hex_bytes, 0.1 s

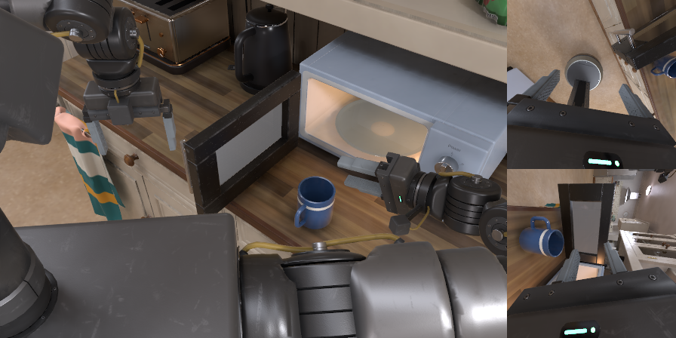R 153 564 565, -77 23 60, -33 -94 -7, 46. L -220 499 582, 0 100 0, 100 0 6, 110. Camera 777, -2 70 72, 100 3 0

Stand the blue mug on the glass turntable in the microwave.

8667B68486DE6CC9269578017FF8008008007FF000
